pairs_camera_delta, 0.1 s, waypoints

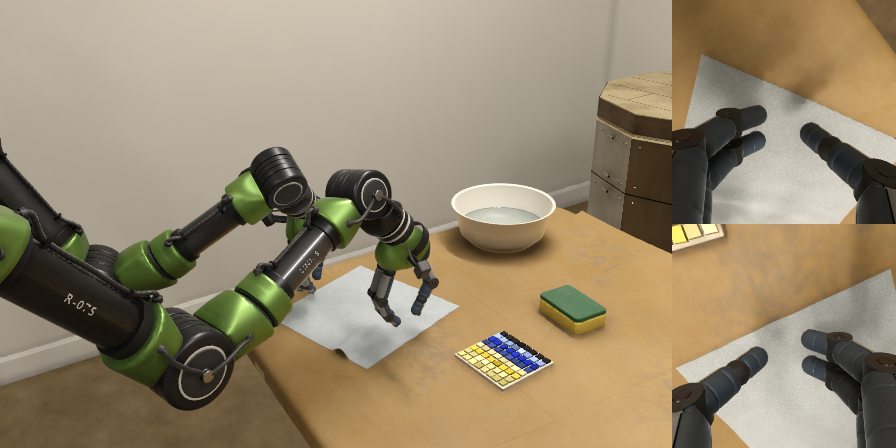R 112 141 1109, 7 90 43, -91 23 -34, 26, tips 0 -22 145, 12 22 147, -12 21 147. L -45 98 1225, 7 90 44, 43 -42 80, 26, tips 0 21 146, 12 -22 147, -12 -22 147. Camera 656, -7 -90 -43

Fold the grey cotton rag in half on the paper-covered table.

R: position x=+44 y=-20 z=+40 rotation rx=+0.1 ry=+2.7 rz=+1.3 grip=-1 thumb thumb_x=+0 thumb_y=+0 thumb_z=+0 index index_x=+0 index_y=-1 index_z=+0 middle middle_x=+0 middle_y=-1 middle_z=+0 | L: position x=+40 y=-16 z=+34 rotation rx=-0.2 ry=-2.7 rz=-1.2 grip=-1 thumb thumb_x=+0 thumb_y=+0 thumb_z=+0 index index_x=+0 index_y=+1 index_z=-1 middle middle_x=+0 middle_y=+1 middle_z=-1
